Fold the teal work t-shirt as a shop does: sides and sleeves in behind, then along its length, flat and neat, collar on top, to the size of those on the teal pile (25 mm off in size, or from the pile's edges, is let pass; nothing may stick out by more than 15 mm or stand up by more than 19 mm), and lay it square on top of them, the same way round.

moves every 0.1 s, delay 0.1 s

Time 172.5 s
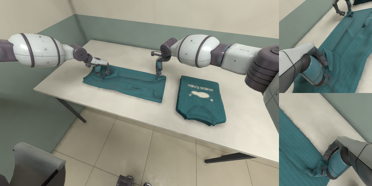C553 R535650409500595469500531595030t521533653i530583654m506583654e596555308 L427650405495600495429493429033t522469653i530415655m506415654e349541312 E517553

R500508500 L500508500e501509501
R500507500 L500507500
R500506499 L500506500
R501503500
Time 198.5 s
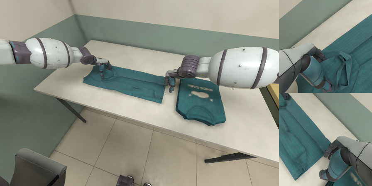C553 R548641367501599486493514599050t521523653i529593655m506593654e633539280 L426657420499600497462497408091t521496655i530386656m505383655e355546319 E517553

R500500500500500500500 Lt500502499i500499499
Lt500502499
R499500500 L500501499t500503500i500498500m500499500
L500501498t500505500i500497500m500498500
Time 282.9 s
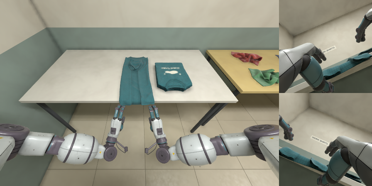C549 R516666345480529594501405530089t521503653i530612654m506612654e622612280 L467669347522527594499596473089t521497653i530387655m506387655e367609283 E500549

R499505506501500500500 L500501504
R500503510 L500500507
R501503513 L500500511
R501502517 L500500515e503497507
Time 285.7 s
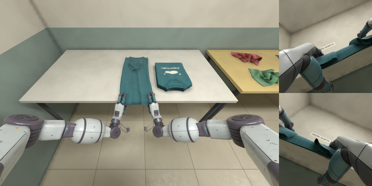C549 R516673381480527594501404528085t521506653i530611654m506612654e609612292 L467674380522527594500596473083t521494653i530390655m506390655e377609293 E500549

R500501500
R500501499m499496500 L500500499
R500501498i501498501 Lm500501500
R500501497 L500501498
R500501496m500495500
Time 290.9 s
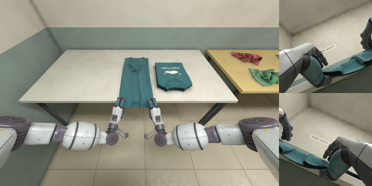C549 R516664365480527594501404528036t522528653i530585655m506585655e618609287 L467664367522527594500596472036t522471654i530415655m506415654e368604289 E500549

R500498499t500505500i500495500m500495500 L500498498t499495500i500505500m500505500
R500498499t500506500i500495500m500495500 L500498499t500495500i500505500m500505500
R500498499t500505500i500495500m500495500 L500498499t500495500i500505500m500505500
Rt500505500 Lt500494500
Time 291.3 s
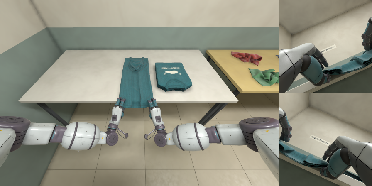C549 R516663364480527594501404528024t522534653i530578655m506579655e619609287 L467663366522527594500596472023t521466654i529422655m506421654e368604289 E500549

Rt499505500 Lt500496499i500503499m500501500
R499500500t500505499i500495499m500498499 Lt501490497i500507498m500503499
R499500499t501510497i500491497m500495498 L500500499t501485495i500511497m500505498
Rt501515495i499488496m500493498 Lt501486496i500510497m500506498
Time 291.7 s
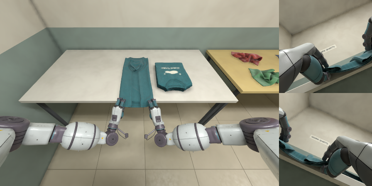C549 R516663364480527594501404528014t522540653i530573654m506575654e618609287 L467663366522527594500596473010t522457652i529428653m506425654e368604289 E500549

Rt501513496
hold
Lt500492498i500506498m500502500
R500501499i500493498m500498499 L500501500
R500502500t500509497 L500502500i500507498
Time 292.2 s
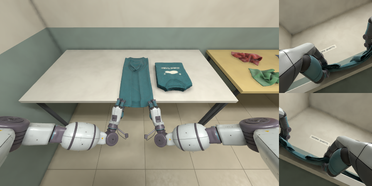C549 R516663364480527594501404528002t522547651i529568653m506570653e618609287 L467663365522527594500596473001t522452651i530431653m506429653e368604289 E500549

R500503500 L500503500t500491497i500508498m500503499
Ri500493498m500498500 Le502499503
Lm500503499
Li499508497m500503499
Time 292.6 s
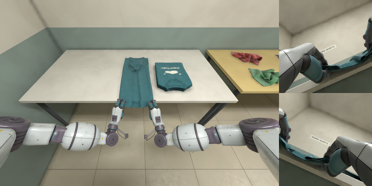C549 R516664364480527594501404528002t522547651i529568653m506569653e618610287 L467664365523527594500596473001t522452651i530431654m506430653e368604290 E500549

R500500500t501510497i500492497m500497499 L500500500t501490497
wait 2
Rt501511497 Li500509497
Lm500503499
hold
Ri500491497m500497499
R500499500 L500499500m501504499
R500496499499500500500 L500496499499500500500t501489497
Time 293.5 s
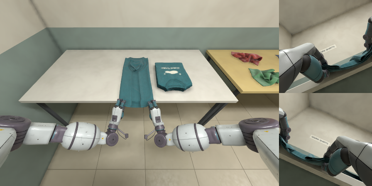C549 R516664364480527594501404528001t523547652i530568654m506568653e618610286 L467664365522527594500596473001t522452651i530431654m506430653e368604290 E500549

R500492498498500500500 L500492498497500500500
R499489497497500500500t500512496 L499489497496500500500i500510497
R499487496496500500500 L500487496496500500500t501489496
R500486496496500500500e508489501 L499486496496500500500t501488496m500504498
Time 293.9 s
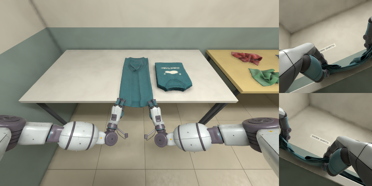C549 R515660362481532593501405532001t523547652i530568654m506568653e621607286 L467660364522532592499595468000t523452652i530431654m506431654e365601288 E500549

R500485497496500500500 L499485496496500500500
R499484497495500500500m500497499 L499483496495500500500i499510496m500504498e489486498
R499482496494500500500 L498482496495500500500e488484499
R499480497495500500500 L499481497495501500500
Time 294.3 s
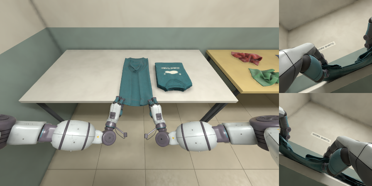C549 R515653361481538590501408539000t523547652i530568654m505568653e626602286 L466653362522538590499592461000t523452652i530432654m506431653e360595287 E500549

R499480498495500500500i499490497 L499481497494501500500
R500479499494500500500e510485501 L499479498494500500500
R500478499494500500500e509484502 L499478499495500500500
R500478500494500500500m501497499e509485501 L500477501494500500500
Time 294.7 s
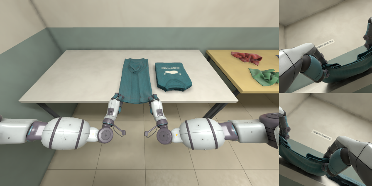C549 R515644360481546587501412547001t522546652i529567654m505567653e630596286 L466644361522546586499588453000t523452652i530432654m506431653e355588286 E500549

R500477501494500500500t501513496e509485501 L499477501494500500500
R499476501494500500500e508485501 L499476501494500500500
R499477501494500500500e507485501 L499477501494500500500
R499476502494500500500m500497499e507484502 L499476502494500500500
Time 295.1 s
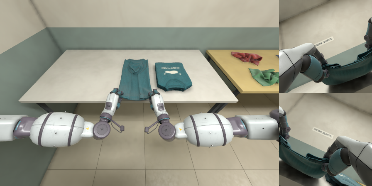C549 R515634360481554582501417555000t522546652i529567654m506567653e633589286 L466635362522554581499583445000t522452652i530432654m506431653e350581285 E500549

R499476502493500500500e507484503 L499476502494500500500
R500477502493500500500i500490497e506484503 L499476502494500500500
R500476503494500500500i500490496m500496498e505483503 L500476502494500500500
R499476504495500500500e504483503 L499476503494501500500
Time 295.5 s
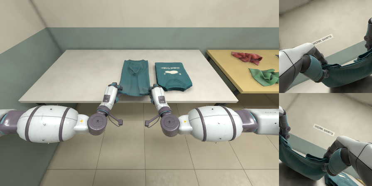C549 R514624361480562576501422563000t522546652i529567654m506567653e636582287 L465624362522561576499578437000t522452652i530432654m506431653e347573284 E500549

R499477504494500500500t501514495i500490496e504484503 L499477503494501500500
R500478504494500500500e504484504 L500478504494500500500
R500479504495500500500e503484504 L500478504494500500500
R500478505495500500500e502484504 L500478505495500500500
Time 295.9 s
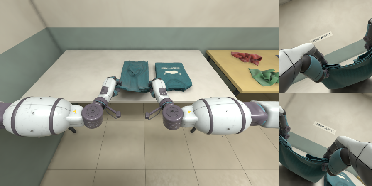C549 R514615362480568571501428569000t522546652i530567654m506566653e638575289 L465615364522568570499572430000t522452652i530432654m506431653e344565283 E500549

R500478506495500500500e502484504 L499479505495500500500
R500481505495500500500e502485504 L499481505495500500500
R499480505496500500500e501485504 L500480505496500500500
R500483505496500500500e500486504 L500483505496500500500
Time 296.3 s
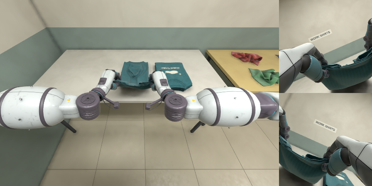C549 R514606365480573566501433574000t522546652i530567654m506566653e638568291 L465606366522573565499567426000t522452652i530432654m506431653e343559284 E500549

R500485506496500500500 L500485505496500500500
R500486506497500500500 L499486505497500501500
R500486505497500500500 L499486505498500500500
R500488504497500500500 L500488504498500500500e501488502
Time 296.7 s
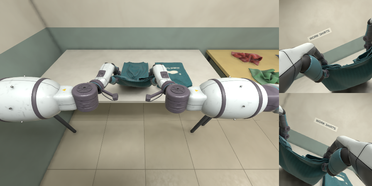C549 R514600367480576562501437578000t522546652i530567654m506566653e639564292 L465600368522576561499563423000t522452652i530432654m506432653e343554284 E500549

R500491503 L501491503498500500500
R500495502 L501494502
hold
hold
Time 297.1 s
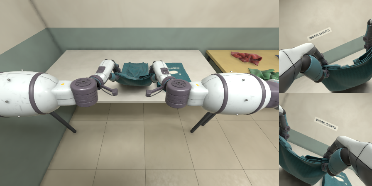C549 R514598368480577561501438579000t522546652i530567654m506566653e639562292 L465598369522577560499562421000t522452652i530432654m506432653e343552285 E500549

hold
hold
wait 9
B497500500
B487500500
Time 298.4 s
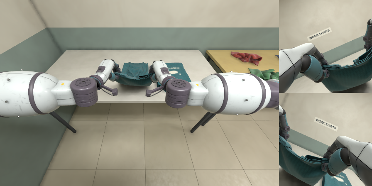C549 R514598368480577561501438579000t522546652i530567654m506566653e639562292 L465598369522577560499562421000t522452652i530432654m506432653e343552284 E500549

B473500500
R500497495500500500500 B459500500
B448500500
B442500500
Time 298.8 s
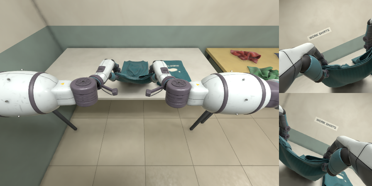C549 R514599368480577560501439579000t522546652i530567654m506566653e639562288 L465599369522577560499562421000t522452652i530432654m506432653e343552280 E500549

B440500500
B442500500
R500501502 B447500499
B455500499
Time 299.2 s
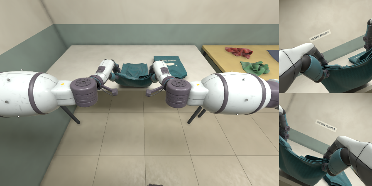C549 R514598368480577561501438579000t522546652i530567654m506566653e639562290 L465598370522577560499562422000t522452652i530432654m506432653e343552283 E500549

B466500500
L500502503499500500500 B480500500
hold
hold
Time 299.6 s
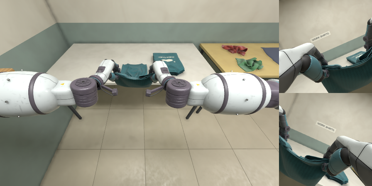C549 R514597368480577561501438578000t522546652i530567654m506566653e639562294 L465598370522577560499562422000t522452652i530432654m506432653e343552287 E500549

L500503505
hold
hold
hold
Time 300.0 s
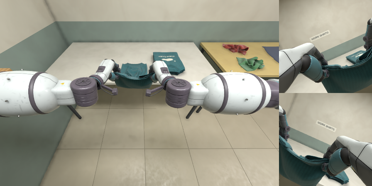C549 R514598368480577560501439579000t522546652i530567654m506566653e639562292 L465598369522577560499561421000t522452652i530432654m506432653e343552284 E500549

hold
hold
hold
hold
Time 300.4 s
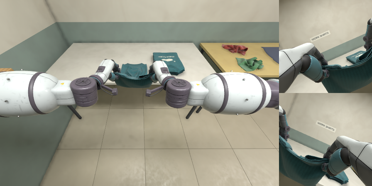C549 R514598368480577560501439579000t522546652i530567654m506566653e639562292 L465598369522577560499561421000t522452652i530432654m506432653e343552285 E500549

hold
hold
hold
hold
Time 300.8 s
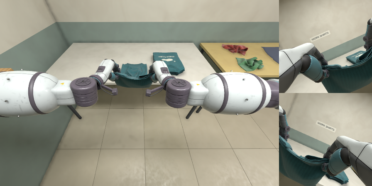C549 R514598368480577561501438579000t522546652i530567654m506566653e639562293 L465598369522577560499562421000t522452652i530432654m506432653e343552285 E500549

B502500500
B509500500
B522500500
B535500500
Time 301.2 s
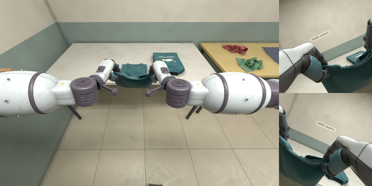C549 R514598368480577561501438578000t522546652i530567654m506566653e639562296 L465598370522577560499562421000t522452652i530432654m506432653e343552288 E500549

B547500500
B555500501
B560500501
B561500500
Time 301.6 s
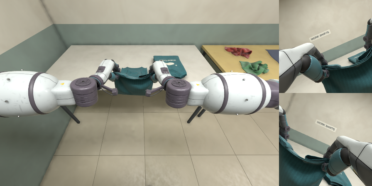C549 R514598368480577560501438579000t522546652i530567654m506566653e639562296 L465598369522577560499561421000t522452652i530432654m506432653e343552288 E500549

B559500500
B554500500
B546500500
B535500500
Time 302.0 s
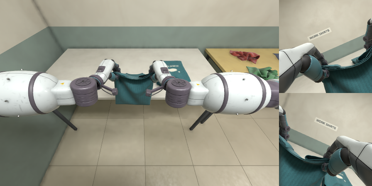C549 R514598368480577560501439579000t522546652i530567654m506566653e639562294 L465598369522577560499561421000t522452652i530432654m506432653e343552286 E500549

B522500501
hold
hold
hold
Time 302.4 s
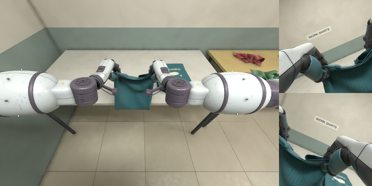C549 R514598368480577560501439579000t522546652i530567654m506566653e639562291 L465599369522577559499561421000t522452652i530432654m506432653e343552284 E500549

hold
hold
hold
hold
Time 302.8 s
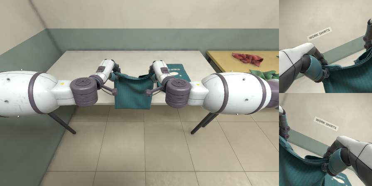C549 R514598368480577560501439579000t522546652i530567654m506566653e639562292 L465598369522577560499561421000t522452652i530432654m506432653e343552285 E500549

hold
hold
hold
hold
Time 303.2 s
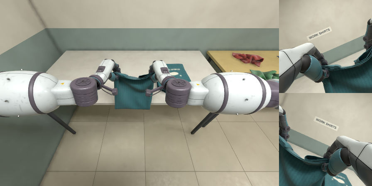C549 R514598368480577561501438579000t522546652i530567654m506566653e639562293 L465598370522577560499562421000t522452652i530432654m506432653e343552285 E500549

hold
hold
hold
hold
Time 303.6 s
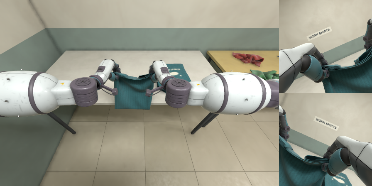C549 R514598368480577560501438579000t522546652i530567654m506566653e639562292 L465598369522577560499561421000t522452652i530432654m506432653e343552285 E500549

hold
hold
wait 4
R499503503498500500500 L499503503498500500500
R498507507496501500500 L498507506496500500500
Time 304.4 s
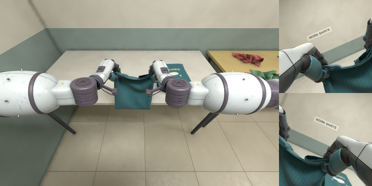C549 R514598368480577560501439579000t522546652i530567654m506566653e638562293 L465598370522577559499561421000t522452652i530432654m506432653e343552285 E500549

R498510510494501500500 L496510509495500500500
R497511511494500500500 L495511511494500500500
R497511512493500500500 L496511511493500500500
R498512512492500500500 L496512512492500500500
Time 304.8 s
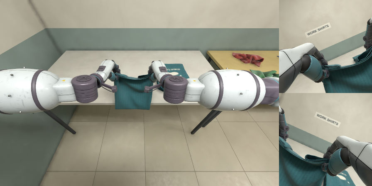C549 R513603372480582554502446584000t522546652i530567654m506566653e636562295 L464603373522582553499554416000t522452652i530432654m506432653e344551286 E500549

R498514513492500500500e494495507 L495513513491500500500
R497515514491500500500e492495509 L495514514491500500500
R497515516491500501500e493497508 L495515515491500500500
R497516517490500501500e493497508 L496517515490500500500e506492509
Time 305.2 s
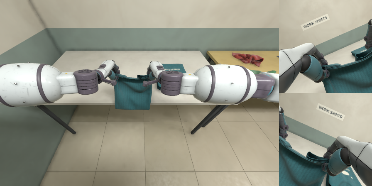C549 R512610378480588542502457590000t522546652i530567654m506566653e633561299 L462610379522588542499543410000t522452652i530432654m506432653e345550288 E500549

R497516517490500500500e491496510 L496516516490500501500
R498516518490500500500e491496510 L496517517490500501500
R499518518489500500500e491497510 L497518518489500500500
R499517519489500500500e489496510 L498516519489500500500
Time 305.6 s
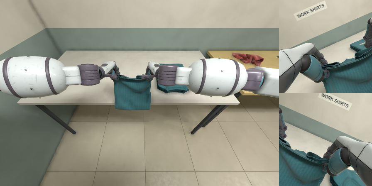C549 R510617385480594528502472596000t522546652i530567654m506566653e629559304 L460618385521594527498528404000t522452652i530432654m506432653e349546293 E500549

R499518519489500500500e488497511 L499517519489500500500
R499517520489500500500e487497511 L499517519489500500500
R500519520489500500500e486498512 L498519519488500500500
R499517521489500500500 L498516521489500500500
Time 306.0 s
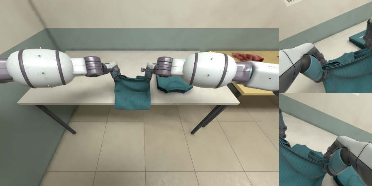C549 R510626393480597511502489599000t522546652i530567654m506566653e623558309 L460626393521597511498511401000t522452652i530432654m506432653e355544301 E500549

R499518519488500500500 L499518520488500501500
R499515520489500500500 L500516520489500500500
R501514519490500500500 L499515519490500500500e520496518
R500515517491500501500 L499516517491500500500
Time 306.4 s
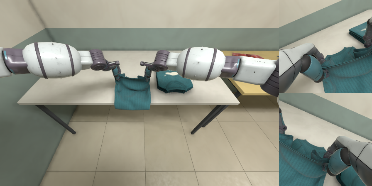C549 R509633401479598494502506600000t522546652i530567654m506566653e615558314 L459633401521598494498494400000t522452652i530432654m506432653e364542309 E500549

R500513516492500501500 L500512516492500500500
R501514514493500500500 L500513514492500500500
R500511514493500500500 L500511515493500500500
R500511513493500500500e484501510 L500511514494500501500
